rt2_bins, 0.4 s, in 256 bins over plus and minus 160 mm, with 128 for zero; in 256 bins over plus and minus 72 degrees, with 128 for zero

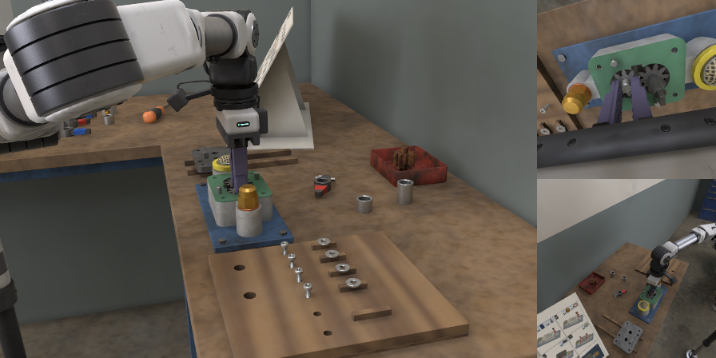R 541 -14 65, 0 0 -100, 1 100 0, 13. Base. Camera 400 -822 383, 21 91 -36, 97 -24 -3

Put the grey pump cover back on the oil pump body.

0 128 128 128 128 128 128 189 128 128 128
